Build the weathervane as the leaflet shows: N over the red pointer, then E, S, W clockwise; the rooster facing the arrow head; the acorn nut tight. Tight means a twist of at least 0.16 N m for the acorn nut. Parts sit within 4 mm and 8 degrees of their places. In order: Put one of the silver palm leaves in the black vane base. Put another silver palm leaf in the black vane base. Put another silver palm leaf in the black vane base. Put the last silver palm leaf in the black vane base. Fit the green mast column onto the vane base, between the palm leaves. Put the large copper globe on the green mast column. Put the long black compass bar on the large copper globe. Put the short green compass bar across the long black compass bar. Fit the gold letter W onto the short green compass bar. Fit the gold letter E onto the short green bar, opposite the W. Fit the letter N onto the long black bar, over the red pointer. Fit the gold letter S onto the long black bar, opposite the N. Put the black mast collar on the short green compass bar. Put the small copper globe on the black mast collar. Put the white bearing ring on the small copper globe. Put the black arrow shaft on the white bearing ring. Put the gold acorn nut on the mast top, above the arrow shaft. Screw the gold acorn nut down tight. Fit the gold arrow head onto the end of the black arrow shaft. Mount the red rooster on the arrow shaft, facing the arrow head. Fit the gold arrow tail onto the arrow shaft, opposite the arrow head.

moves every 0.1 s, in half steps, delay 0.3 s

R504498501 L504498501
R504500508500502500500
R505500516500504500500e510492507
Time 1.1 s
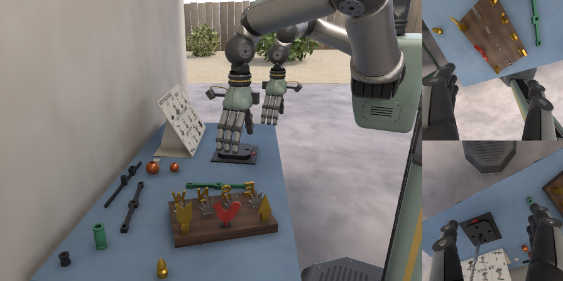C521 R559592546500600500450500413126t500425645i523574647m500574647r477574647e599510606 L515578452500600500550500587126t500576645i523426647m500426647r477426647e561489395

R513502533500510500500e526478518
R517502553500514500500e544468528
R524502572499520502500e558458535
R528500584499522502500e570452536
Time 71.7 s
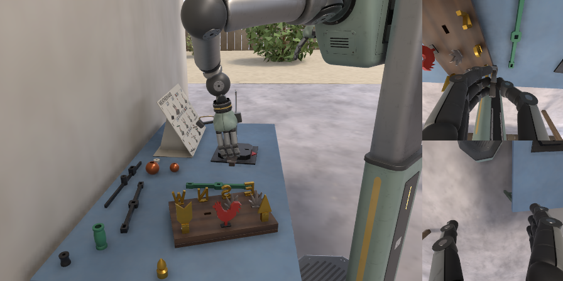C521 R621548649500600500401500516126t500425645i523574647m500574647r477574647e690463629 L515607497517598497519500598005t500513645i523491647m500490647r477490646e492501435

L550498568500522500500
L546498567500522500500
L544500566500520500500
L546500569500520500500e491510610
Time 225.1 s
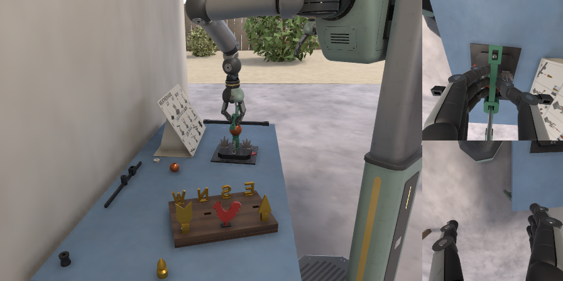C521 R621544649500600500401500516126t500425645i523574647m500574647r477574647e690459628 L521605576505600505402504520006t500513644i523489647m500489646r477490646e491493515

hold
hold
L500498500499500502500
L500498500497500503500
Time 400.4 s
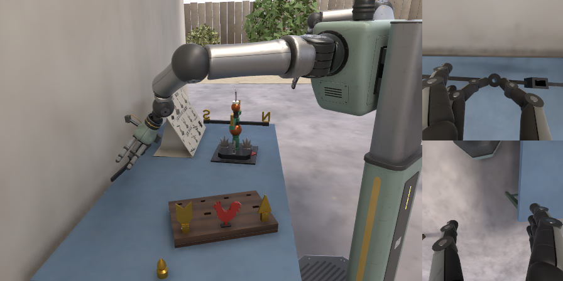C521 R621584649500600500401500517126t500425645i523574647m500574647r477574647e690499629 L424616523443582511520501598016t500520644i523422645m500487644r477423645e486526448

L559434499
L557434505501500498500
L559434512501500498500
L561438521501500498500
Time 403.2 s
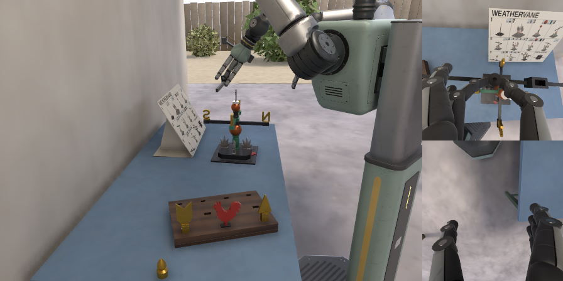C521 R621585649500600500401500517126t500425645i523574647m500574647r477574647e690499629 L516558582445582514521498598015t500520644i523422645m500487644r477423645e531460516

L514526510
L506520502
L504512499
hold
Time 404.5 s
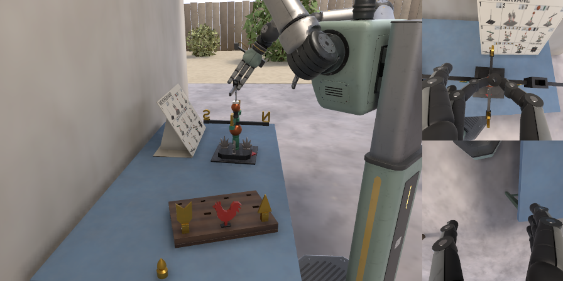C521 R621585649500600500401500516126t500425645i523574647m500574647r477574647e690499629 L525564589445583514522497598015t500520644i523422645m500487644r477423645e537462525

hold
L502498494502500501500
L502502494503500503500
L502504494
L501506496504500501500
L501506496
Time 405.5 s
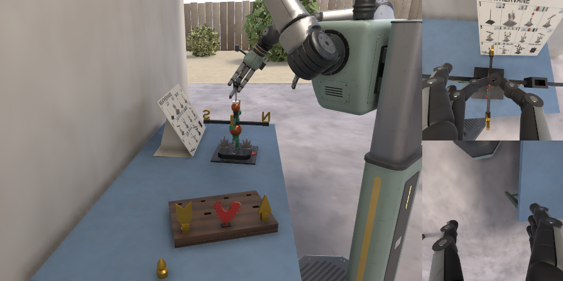C521 R621585649500600500401500517126t500425645i523574647m500574647r477574647e690499629 L526566589444581516522495597015t500520644i523422645m500487644r477423645e537463526

L499506497
L501506496
L501506496
L501506496
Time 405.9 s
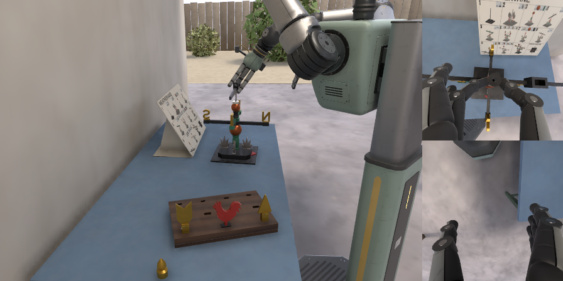C521 R621585649500600500401500516126t500425645i523574647m500574647r477574647e690499629 L526568589444581516522495597015t500520644i523422645m500487644r477423645e537464527

L499508496
L499510496
L499510496
L499510496
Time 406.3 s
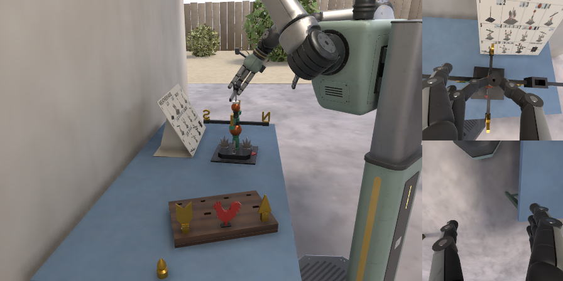C521 R621585649500600500401500516126t500425645i523574647m500574647r477574647e690499629 L526570589444581516522495597015t500520644i523422645m500487644r477423645e536465528

L499510496
L499510496
L501510496
L501508496
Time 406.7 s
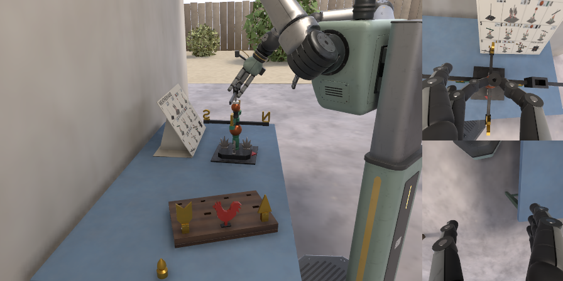C521 R621585649500600500401500516126t500425645i523574647m500574647r477574647e690499629 L526573589444581516522495597015t500520644i523422645m500488644r477423645e536466529

L501508496
L501508496
L501508496
L501508496
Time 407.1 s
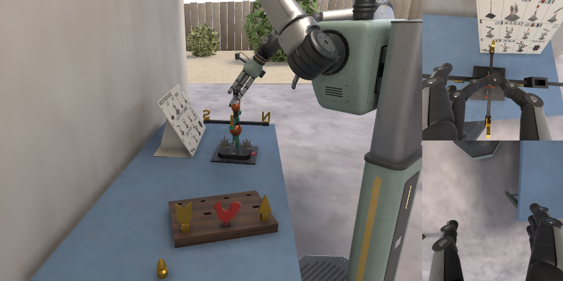C521 R621585649500600500401500517126t500425645i523574647m500574647r477574647e690499629 L526575589444581516522495597015t500520644i523422645m500488644r477423645e536467531

L501508496
L499508496
L499510496
L499510496
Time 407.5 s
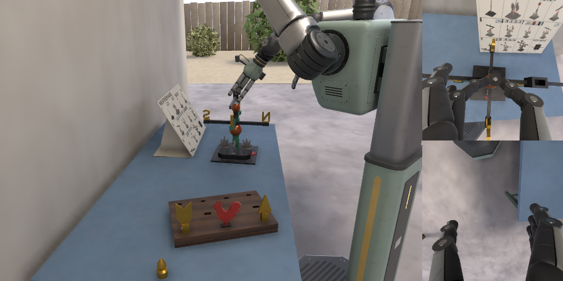C521 R621585649500600500401500516126t500425645i523574647m500574647r477574647e690499629 L526577589444581516522495597015t500520644i523422645m500488644r477423645e536469532

L499508496
L501506496
L501504496
hold
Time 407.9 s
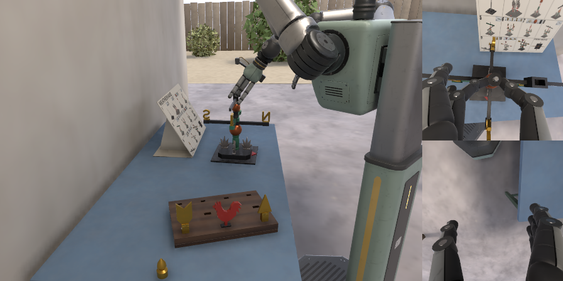C521 R621585649500600500401500517126t500425645i523574647m500574647r477574647e690499629 L526580589444581516522495597015t500520644i523422645m500488644r477423645e535470533

L499502496500500500500
hold
hold
L499498497
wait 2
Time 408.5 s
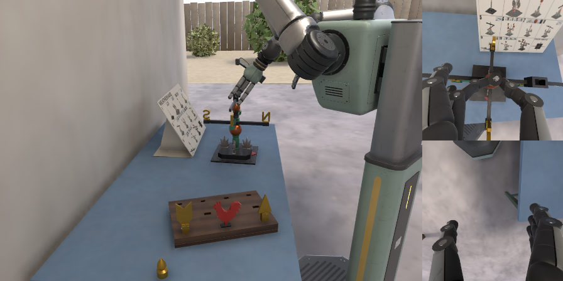C521 R621585649500600500401500516126t500425645i523574647m500574647r477574647e690499629 L526580589444581516522495597014t500520644i523422645m500488644r477423645e536470534

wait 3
Lt500487495m500517492
L501496496t500499500m500502500
Lt500501500m500499500
hold
Lt500500499m500500499
Lt500500499m500500499
Lt500504500m500496500
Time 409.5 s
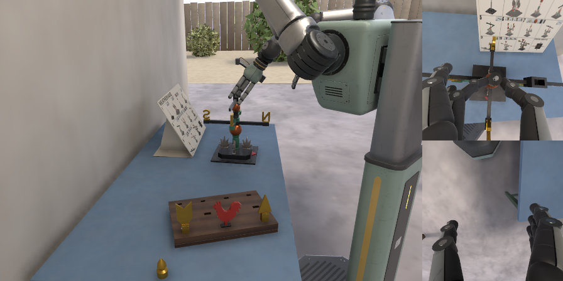C521 R621585649500600500401500516126t500425645i523574647m500574647r477574647e690499629 L526580589444581516522495597019t500522645i523422645m500486645r477423645e536470533

Lt500509500i500488494m500487501r500488493
Lt500513500i500486492m500484502r500483490
Lt500509500i500486492m500487502r500483490
Lt500504500i500487491r500488492
L499498497i500490493r500491493
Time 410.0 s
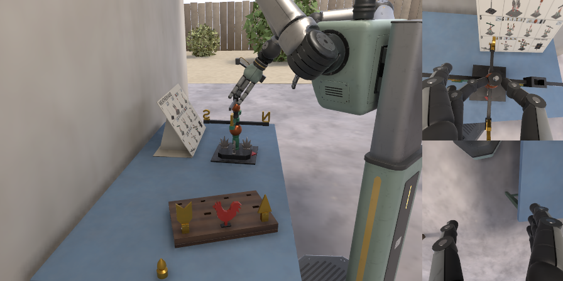C521 R621584649500600500401500516126t500425645i523574647m500574647r477574647e690499629 L526580589444581516522495597031t500528645i523416642m500479645r477417643e536470533

R501490496e497492501 L499490497i500492494r500494495e499494502
R499476496e497478501 L499478497i500495496m500499500r500496496e501482503
R499464497e496466501 L501466496e501470504
R501456498e496460501 L501458496r500498499e499462502
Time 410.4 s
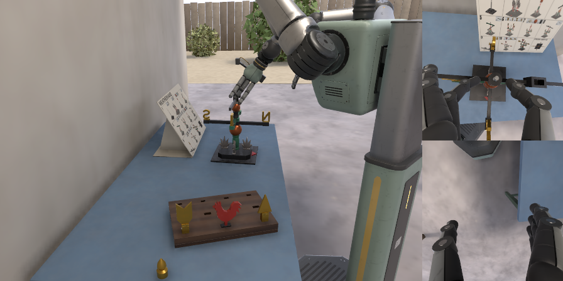C521 R621584649500600500401500517126t500425645i523574647m500574647r477574647e690498629 L526579589444581516522495597047t500534645i523401632m500469647r477401632e536470533

R501448496e497456501 L501450496e499458497
R499450496e496458501 L499450496e501458498
R499456496e496458501 L499456496e499460502
R499454497e496456501 L499456497e499460502
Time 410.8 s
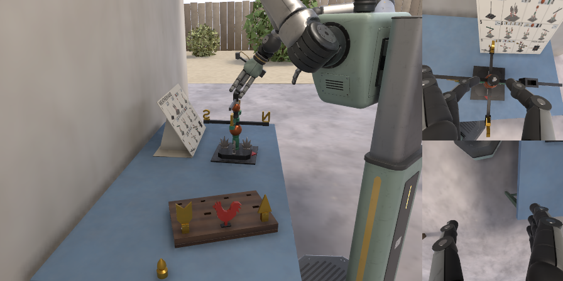C521 R621576649500600500401500516126t500425645i523574647m500574647r477574647e690490628 L526571589444581516522495597048t500534645i523397629m500469647r477398629e536461533

R501458498e496460501 L501460498e501464504
R501458498e497462501 L501458498e501464503
R501460496e497462501 L501460496e499464504
R499458496e495460503 L499458496e499462504
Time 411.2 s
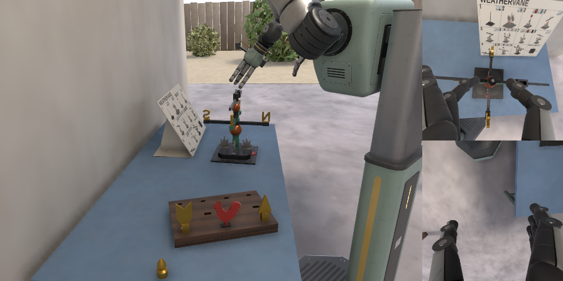C521 R621566649500600500401500516126t500425645i523574647m500574647r477574647e690481628 L526561589444581516522495597048t500534645i523397629m500469647r477397629e536452532

R499458496e495458503 L499458496e501462504
R499458496e496458501 L499460496e501462504
R499456496e496456501 L499458497e501460503
R501456496e496458501 L499458497e499462502
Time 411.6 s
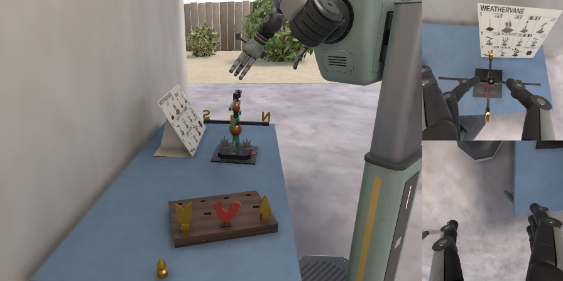C521 R621557649500600500401500517126t500425645i523574647m500574647r477574647e690472629 L526552589444581516522495597048t500534645i523397629m500469647r477397629e536443532

R501458498e496460501 L501458496e499462502
R499458497e495460503 L501458496e499462504
R499458496e495460503 L501460496e501462504
R499462496e497460503 L499464497e500466506
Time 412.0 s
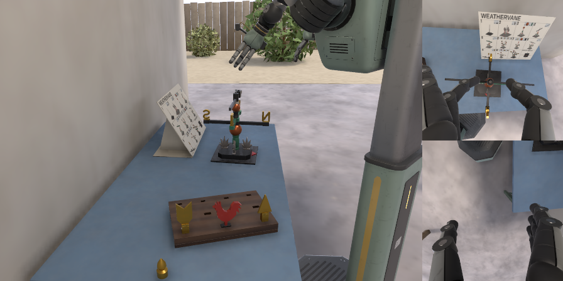C521 R621548649500600500401500516126t500425645i523574647m500574647r477574647e690463628 L526543589444581516522495597048t500534645i523397629m500469647r477397629e536434532

R501474496e495466503 L499474496e499472510
R501486496 L499486496
hold
hold
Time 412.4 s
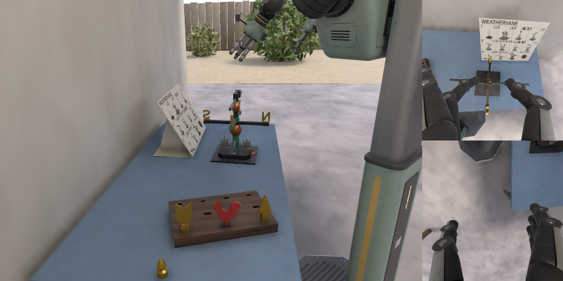C521 R621540649500600500401500516126t500425645i523574647m500574647r477574647e690455629 L526536589444581516522495597048t500534645i523397629m500469647r477397629e536426533

R499496497
hold
hold
L498500493
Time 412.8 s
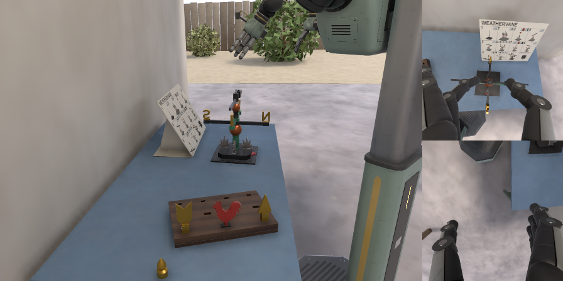C521 R621540649500600500401500517126t500425645i523574647m500574647r477574647e690454629 L526535589444581516522495597048t500534645i523397629m500469647r477397629e536425533

L495502488501500498500
L491510476499498496500
L482518463497496495500
L476528449496496492500
L471534437495496488500
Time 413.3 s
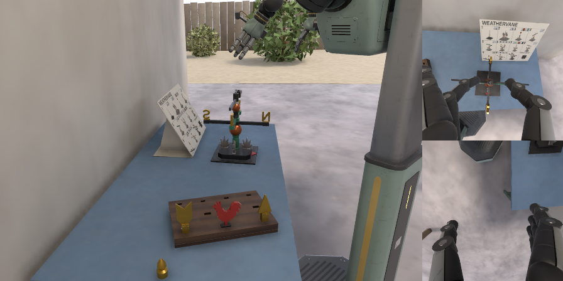C521 R621540649500600500401500516126t500425645i523574647m500574647r477574647e690454629 L525535588445582516522495598048t500534645i523397629m500469647r477397629e533425532

L466540427496494486500
L465544424496494486500e426530462
L465542424493494487500e419540456
L464540426493494487500e422540448
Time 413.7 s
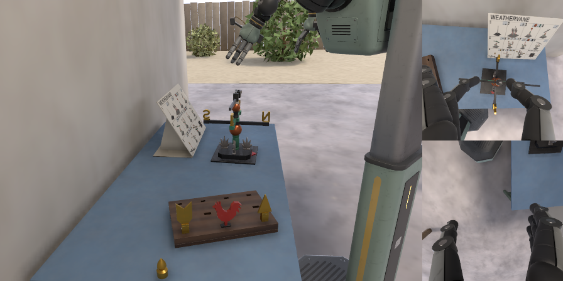C521 R621540649500600500401500516126t500425645i523574647m500574647r477574647e690454629 L520542576450586512518497598048t500534645i523397629m500469647r477397629e522428526

L466538429496494486500e420548440
L466538427495494488500e426548435
L465540424495494488500e431554426
L465538424496494486500e434558415
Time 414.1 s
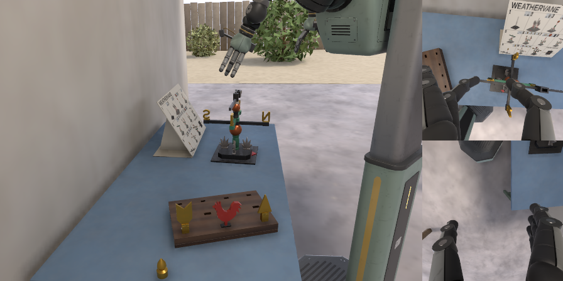C521 R621540649500600500401500516126t500425645i523574647m500574647r477574647e690454629 L512552560459591506514499599048t500534645i523397629m500469647r477397629e505437514

L465538424496494486500e444554409
L462540421497494489500e449564400
L464540420497494491500e460562400
L467540423497494491500e471562399
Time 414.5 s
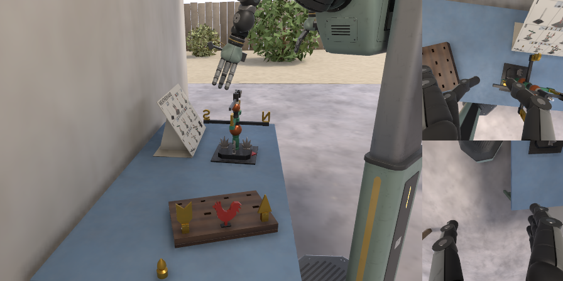C521 R621540649500600500401500516126t500425645i523574647m500574647r477574647e690454629 L505561545468595502509501600048t500534645i523397629m500469647r477397629e491448496

L471536424499494491500e481562398
L472534422499494491500e491556393
L473534418499494491500e503560388
L472534416499494491500e515568385
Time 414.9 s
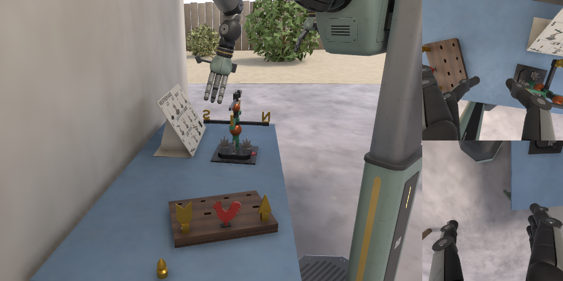C521 R621540649500600500401500516126t500425645i523574647m500574647r477574647e690455629 L498569530475597499505503600048t500534645i523397629m500469647r477397629e485459478

L472532416498494493500e524562390
L472530420499494496500e531552401
L474532421499494496500e540548406
L474530416499494496500
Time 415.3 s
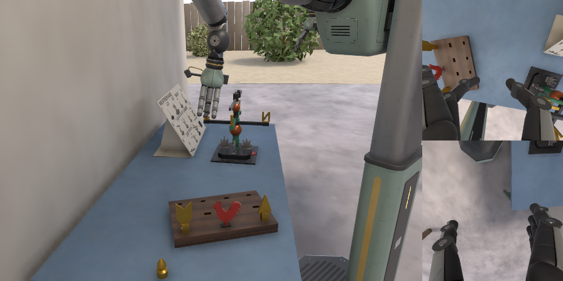C521 R621539649500600500401500516126t500425645i523574647m500574647r477574647e690454629 L491578510483598496501504600048t500534645i523397629m500469647r477397629e487476447

L473528418501494496500
L473526418502494494500e551518430
L474526416500494494500e546510441
L474526416499494496500e545508449
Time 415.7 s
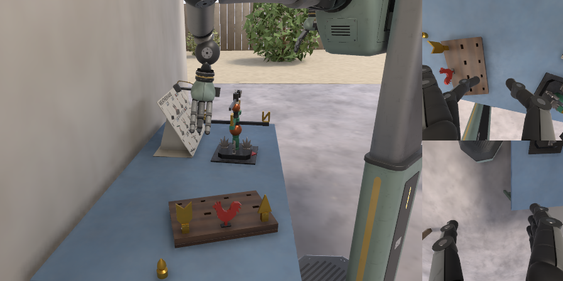C521 R621540649500600500401500517126t500425645i523574647m500574647r477574647e690454629 L485585492487599496496504600048t500534645i523397629m500469647r477397629e497486426

L474528415499494496500e544510453
L474526416501494496500
L475524417501494496500
L475524417501494496500
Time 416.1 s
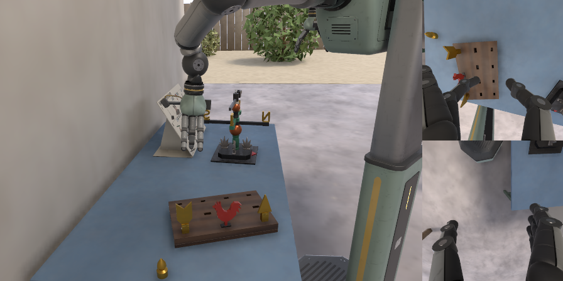C521 R621540649500600500401500517126t500425645i523574647m500574647r477574647e690454629 L479591474492600495492504600048t500534645i523397629m500469647r477397629e508488414

L475526417499494496500
L476526415499494496500e519504485
L478526416501496496500e516506488
L481526421501496496500e511502493
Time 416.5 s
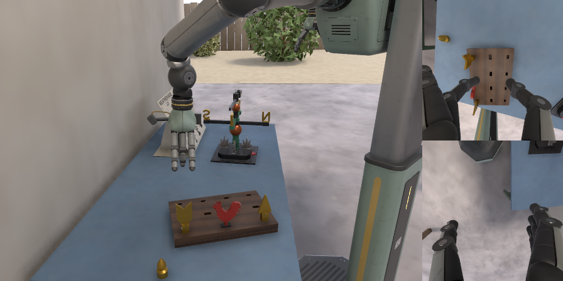C521 R621539649500600500401500516126t500425645i523574647m500574647r477574647e690454629 L473597455496600496488504599048t500534645i523397629m500469647r477397629e515488408

L483532419501496498500e503500499
L481536421501496498500e494502505
L483538419e482494511
L484538422e471482518
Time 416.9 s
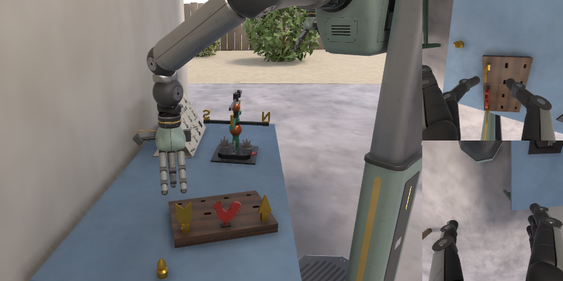C521 R621539649500600500401500516126t500425645i523574647m500574647r477574647e690454629 L468604437500600496485504599048t500534645i523397629m500469647r477397629e518489406

L489540419e468482523
L491542420499498502500e461490532
L493550427e453502542
L493558435
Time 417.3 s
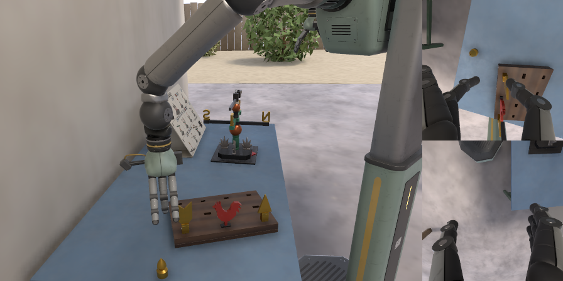C521 R621539649500600500401500516126t500425645i523574647m500574647r477574647e690454629 L464613420501600497483504599048t500534645i523397629m500469647r477397629e513486410

L496560459
L498554485e461538553
L505544497e476538537
L506526500e490526518
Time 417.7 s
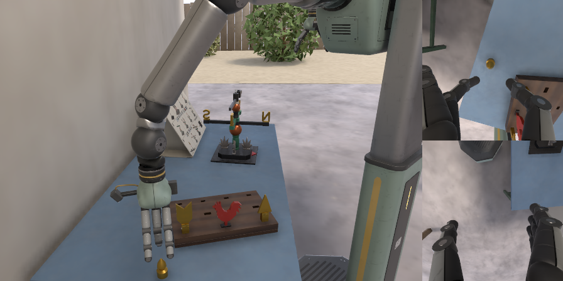C521 R621539648500600500401500517126t500425645i523574647m500574647r477574647e690454629 L462625404501600496482504598048t500534645i523397629m500469647r477397629e501489421

L504512501500500500500e497514510
Le499508504
hold
L503498499
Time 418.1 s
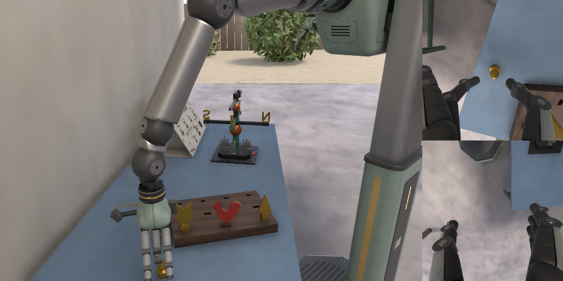C521 R621539649500600500401500516126t500425645i523574647m500574647r477574647e690454629 L462633403501600496482504598048t500534645i523397629m500469647r477397629e498496427

hold
hold
hold
hold
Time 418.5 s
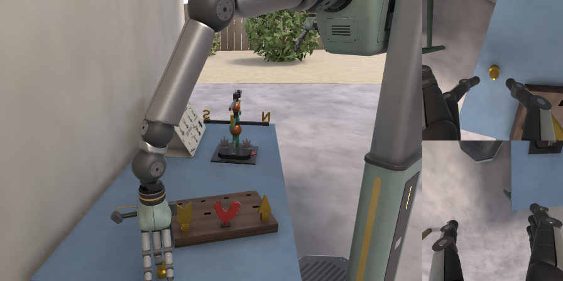C521 R621539649500600500401500517126t500425645i523574647m500574647r477574647e690454629 L462634404501600496483504598048t500534645i523397629m500469647r477397629e498496427

L505496504
hold
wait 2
L502500501
L502504501
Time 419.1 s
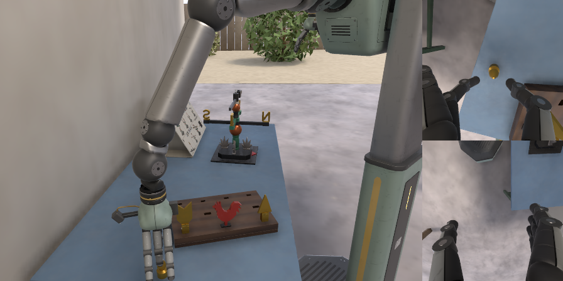C521 R621539649500600500401500516126t500425645i523574647m500574647r477574647e690454629 L462634404501600496483504598048t500534645i523397629m500469647r477397629e498495426

L502508501
L503510499t500499500
L503510499501500503500
L503508499
L503508499502500501500
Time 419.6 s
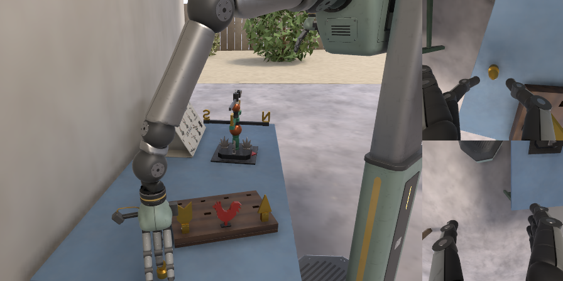C521 R621539649500600500401500516126t500425645i523574647m500574647r477574647e690454629 L462635404501600496483504598048t500534645i523397629m500469647r477397629e498497428

L502508501
L503510499
L500510500
L503508499
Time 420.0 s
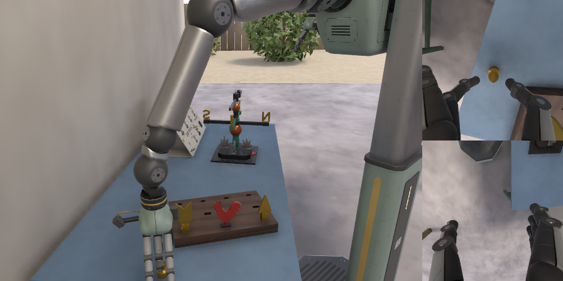C521 R621539649500600500401500516126t500425645i523574647m500574647r477574647e690454629 L462638404501600497482503598047t500533645i523397629m500469647r477397629e497500429

L502508501502500501500m500501500
L503510499t500496500i500501501m500506499r500502502e504516499
L503510499t500500501i500500499m500501500r500500499
L503508499t500500501r500500499
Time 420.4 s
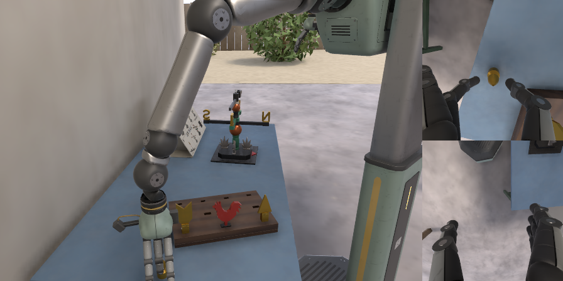C521 R621539649500600500401500516126t500425645i523574647m500574647r477574647e690454629 L462640404501600498482502598047t500533645i523397629m500469647r477397629e497503431

L502510501502500501500t500501500r500499499
L502510501i500498498
L501510498501500503500i500498498
L502510501
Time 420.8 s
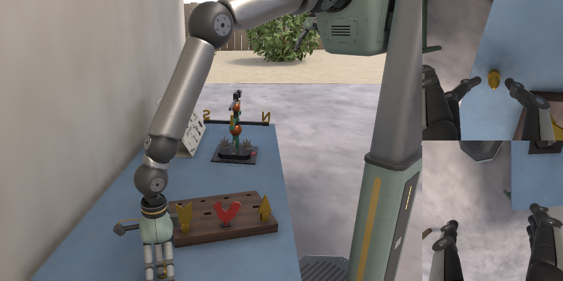C521 R621539649500600500401500516126t500425645i523574647m500574647r477574647e690454629 L462643404501600498482502598044t500532645i523400632m500470646r477398629e498506431

L504510499
L502508501i500498498
L502508501502500501500i500495496
L502508501e509516499
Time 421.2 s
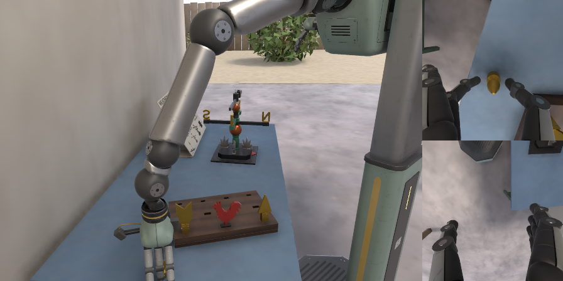C521 R621539649500600500401500516126t500425645i523574647m500574647r477574647e690454629 L462645404500600499483501598045t500532645i523402633m500470646r477397629e498509432

L504506499e508510496
hold
Li500498498
hold
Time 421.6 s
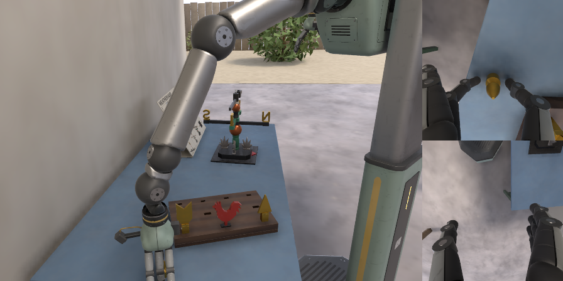C521 R621539649500600500401500516126t500425645i523574647m500574647r477574647e690454629 L462648404500600500482500598045t500532645i523400631m500470646r477397629e500512432

Lt500498500m500501500
Lm500503500
L504496499t500492499i500500499m500511498r500504503
Lt500498500i500498498m500502500r500500501
Lt500495500m500503500
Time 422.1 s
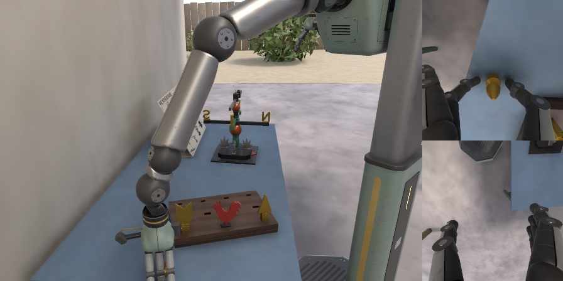C521 R621539649500600500401500516126t500425645i523574647m500574647r477574647e690454629 L462648404500600500483500598044t500532645i523399631m500470646r477397629e500512432

Lt500496500m500503501r500498498
hold
Lt500496500m500504500
Lt500496500m500505500
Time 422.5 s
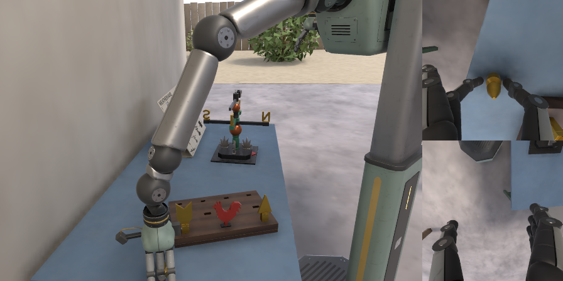C521 R621539649500600500401500516126t500425645i523574647m500574647r477574647e690454629 L463648404500600500482500598034t500527645i523401632m500476646r477399630e500512432

Lt500496500m500505500
Lt500499500m500501500
Lt500491497i500499499m500514494r500501501
Lt500482493i500502501m500527487r500503503
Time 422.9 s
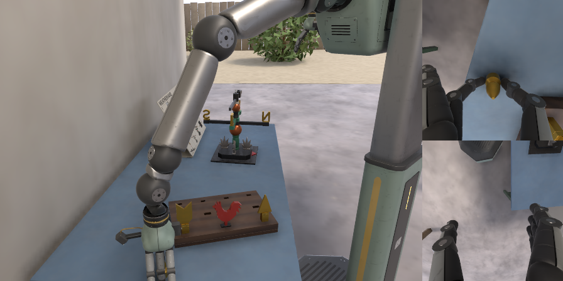C521 R621539649500600500401500516126t500425645i523574647m500574647r477574647e690454629 L463648404500600500483500598025t500523645i523400632m500480647r477398629e500512432

Lt500477490i500505504m500534482r500506505
Li500506504m500532483r500506505
Lt500477490i500504503m500533483r500506505
Li500502502r500506505
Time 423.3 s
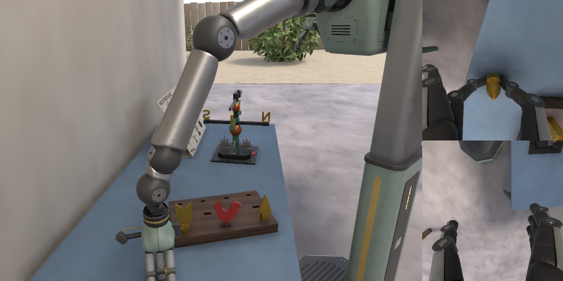C521 R621539649500600500401500516126t500425645i523574647m500574647r477574647e690454629 L463648404500600500483500598021t500522644i523405636m500483645r477400631e500512432

Lr500507505
Lr500507504
Li500501500r500507504
L502490501i500502501r500507504
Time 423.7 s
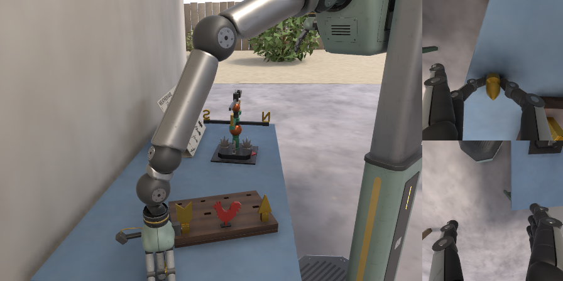C521 R621539649500600500401500516126t500425645i523574647m500574647r477574647e690454629 L463648404500600500483500598021t500521644i523411640m500483645r477408637e500512432

L502482501i500504502r500507504
L500468500i500505503r500507504
L500452500
L501434503i500504502r500504502
